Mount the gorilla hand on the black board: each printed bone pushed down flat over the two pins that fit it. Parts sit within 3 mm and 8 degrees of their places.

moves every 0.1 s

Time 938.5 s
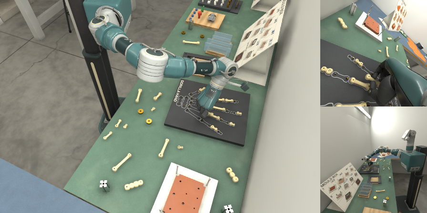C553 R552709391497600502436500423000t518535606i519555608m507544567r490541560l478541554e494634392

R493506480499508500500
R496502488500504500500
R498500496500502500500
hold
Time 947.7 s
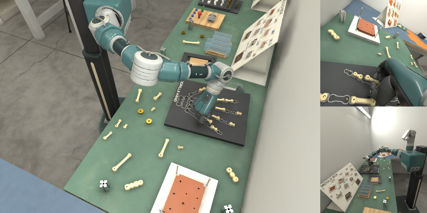C553 R551709384510599490429500430000t517535606i519554608m507544567r490541559l478541553e490634389

R500503499506504497500
R500504499506503497500
R499503500
R499502501
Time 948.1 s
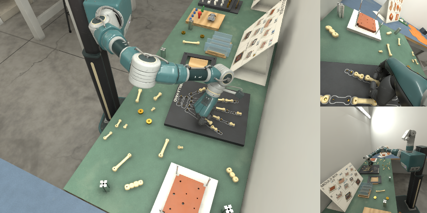C553 R552711384513599497427507433000t517535606i519554608m507544567r490541559l478541553e488635388

R498502501
R498502501
R497502501
R498502501
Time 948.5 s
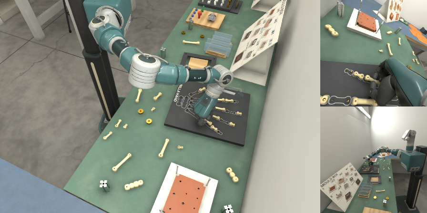C553 R551712384513599496427507432000t517535606i519554608m507544567r490541559l478541553e488635387

hold
hold
hold
R500502501499500500500
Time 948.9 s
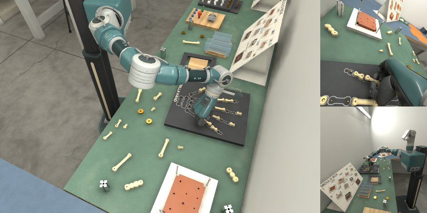C553 R551712384513599496427507432000t517535606i519554608m507544567r490541559l478541553e488636387

R500504501499500499500t502504499
R499506502499500499500
R498504501499500499500
R499502501
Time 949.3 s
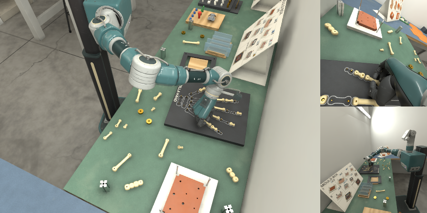C553 R551714384514599495427507432000t518535606i519554608m507544567r490541559l478541553e488637387

hold
R499500501
hold
hold
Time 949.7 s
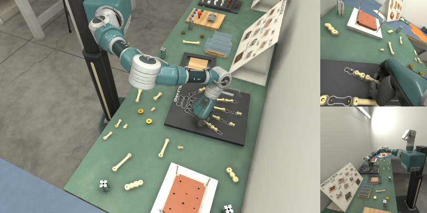C553 R551714384514599495427507432000t518536606i519554608m507544567r490541559l478541553e488637387

Rt500501499i500499499
Rt499500500i500499500
Rt500499500i500501500
Rt500498500i500502500
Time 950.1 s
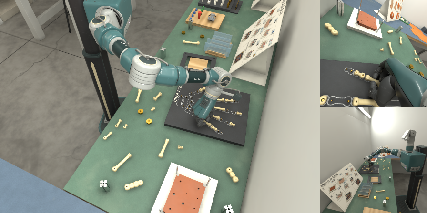C553 R551714384514599495427507432000t518535606i519555608m507544567r490541559l478541553e488637387

Rt501498500i500503500
Rt500497501i499503500
Rt500498500i499503500m500500501r500500501l500500501
Rt499500500i500503500m500500504r500499503l500500502
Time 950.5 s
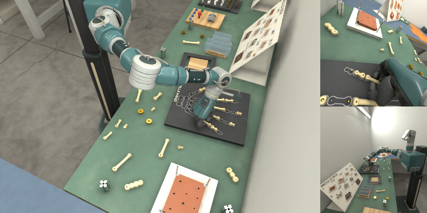C553 R551715384514599495427507432005t518531606i518559608m507544567r490541560l478541554e488637387

Rt500502500i500502500
R500499500l500500502
R500496500t500501500r500500501
R499491500501500502500m499500502r500500502l500500502
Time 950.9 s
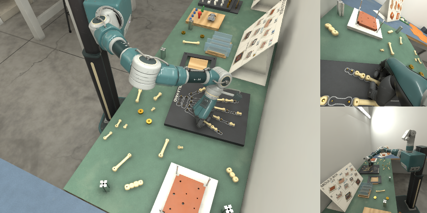C553 R552714383514599495427507432004t518533607i518561608m507544571r490540563l478541556e488637387

R492485496501496503500r500500502
R482481487501489503500m500500502r500500502e478489488
R470483476501480503500m500500502r500500502l501500501
R461490468501474504500
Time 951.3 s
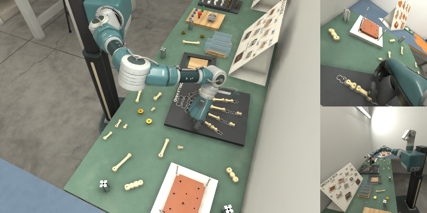C553 R543708377510600499441505420004t518533607i518561608m506543573r490540565l478540558e480633383

R457500465500471504500l500499501
R458505464500471503500l500499501e434518478
R462508469500474503500e438522484
R468509474499479504500e449521490
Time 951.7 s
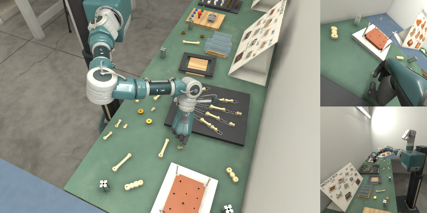C553 R527710363505600502475504403004t518533607i518561608m506543574r490540566l478540559e454639374

R477508483498484504500l501500501
R485506489498490504500
R492503495499495503500
hold
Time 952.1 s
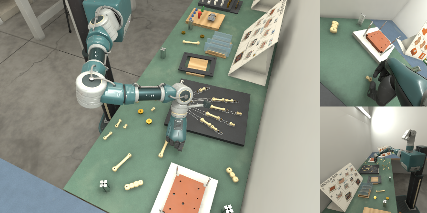C553 R521712358499600501488501401004t518533607i518561608m506543574r490540566l479540560e445643373

hold
hold
R501504497500498499500t500494501i499505499
R502508494
R502512495500498500500t499496500i499504500
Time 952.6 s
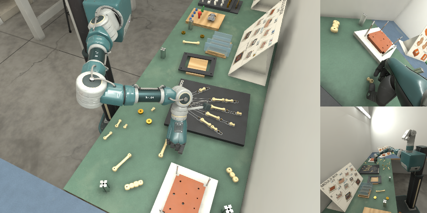C553 R522715356500600501489501401011t518528607i518565607m506543574r490540566l479540560e445643373

R501512499t500499499
R500512501
R499509502
R499506502
